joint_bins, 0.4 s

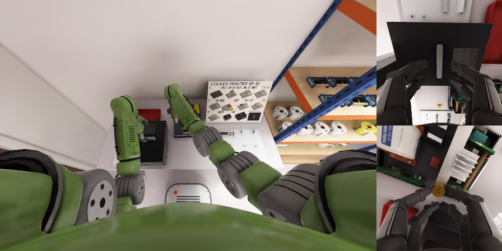R joints -30 33 18 45 140 118 -38, 560 77 108, 0 0 -100, -89 -46 0, 22, tips 19 -20 145, 18 18 146, -18 8 146, -18 -6 146. L joints 10 -37 80 70 120 147 -69, 412 254 183, 0 0 -100, 100 0 0, 46, tips 18 31 147, 18 -31 146, -18 -31 147, -18 31 146. Torso joints 848. Base. Head 0 60. Camera 100 2 827, 50 0 -87, 0 -100 0

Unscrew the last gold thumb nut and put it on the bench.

128 135 120 128 130 126 180 72 127 121 129 128 133 129 128 140 129 128 114 129 128 128 128 128 128 128 128 94 128 128 128 128 128 128 128 128 128 128 128 128 128 128 128 128 128 128
